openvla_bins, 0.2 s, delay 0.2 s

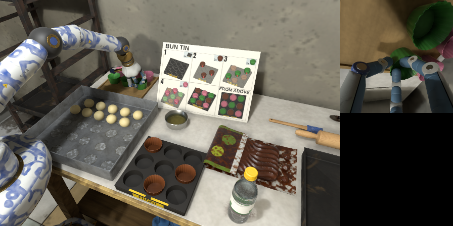R -165 -153 1212, 17 53 83, 41 -81 43, 15, tips 0 -16 147, 13 8 147, -13 8 147. Base. Camera 706, -3 -76 -64

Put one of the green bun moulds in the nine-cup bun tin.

128 128 128 128 128 128 4 128 126 128 125 127 128 131 127 128 128 128 128
